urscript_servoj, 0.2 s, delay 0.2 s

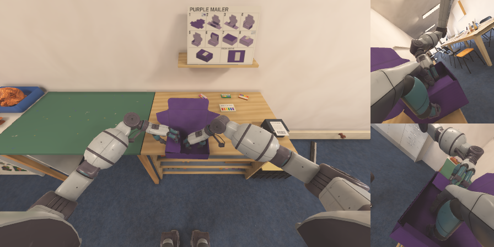R joints 39 42 -57 105 72 -58 -48, 514 -58 823, 9 2 -100, -2 100 2, 37, tips 20 29 153, 30 86 154, 6 88 154. L joints 24 35 -27 98 95 -71 -71, 526 91 872, -1 -41 -91, 2 91 -41, 57, tips 21 -19 153, 30 -96 154, 6 -98 154. Torso joints 567. Base. Head 0 50. Camera 103 0 1543, 64 0 -77, 0 -100 0
servoj([0.6871, 0.7247, -0.9964, 1.8400, 1.2609, -1.0202, -0.8346]) # right
rq_move(175) # right
set_thumb([0.020, 0.029, 0.153]) # right
set_index([0.030, 0.086, 0.154]) # right
set_middle([0.006, 0.088, 0.154]) # right
servoj([0.4148, 0.6032, -0.4766, 1.7141, 1.6531, -1.2422, -1.2364]) # left
rq_move(133) # left
set_thumb([0.021, -0.019, 0.153]) # left
set_index([0.030, -0.096, 0.154]) # left
set_middle([0.006, -0.098, 0.154]) # left
set_torso([0.567])
set_base([0.000, 0.000, 0.0000])
set_head([-0.0006, 0.8738])

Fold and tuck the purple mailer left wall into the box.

servoj([0.6765, 0.7224, -0.9943, 1.8201, 1.2789, -1.0010, -0.8660]) # right
rq_move(173) # right
set_thumb([0.022, 0.029, 0.153]) # right
set_index([0.030, 0.087, 0.154]) # right
servoj([0.4633, 0.6154, -0.5532, 1.7389, 1.5028, -1.2471, -1.1335]) # left
rq_move(153) # left
set_thumb([0.021, -0.026, 0.152]) # left
set_index([0.030, -0.092, 0.154]) # left
set_middle([0.006, -0.095, 0.154]) # left
set_torso([0.566])
set_base([0.000, 0.000, -0.0004])
